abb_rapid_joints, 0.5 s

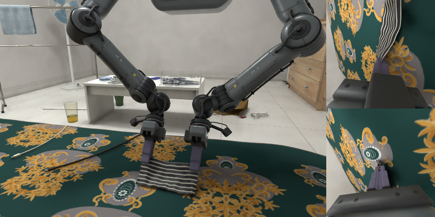R joints 53 14 -137 88 0 -70 48, 349 -85 203, 64 -3 -77, -76 4 -64, 3. L joints 39 23 -121 87 30 -62 0, 357 79 204, 64 -3 -77, -77 3 -64, 3. Torso joints 9. Base. Camera 977 156 584, -92 -26 -29, -27 96 -1
T_ROB_R: MoveAbsJ [53.2,14.2,-136.9,88.4,-0.3,-70.3,47.6], vmax, fine, tool0;
T_ROB_R: g_MoveTo 3.0;
T_ROB_L: MoveAbsJ [39.0,23.3,-121.3,86.6,30.1,-62.1,-0.1], vmax, fine, tool0;
T_ROB_L: g_MoveTo 2.9;
Set_torso [9.1];
Set_base [0.0,0.0,0.0];

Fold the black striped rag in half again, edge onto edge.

T_ROB_R: MoveAbsJ [47.7,9.2,-143.4,84.7,5.1,-74.0,49.8], vmax, fine, tool0;
T_ROB_R: g_MoveTo 18.0;
T_ROB_L: MoveAbsJ [35.8,18.5,-131.5,82.0,40.5,-63.9,0.9], vmax, fine, tool0;
T_ROB_L: g_MoveTo 17.9;
Set_base [0.1,0.0,0.0];
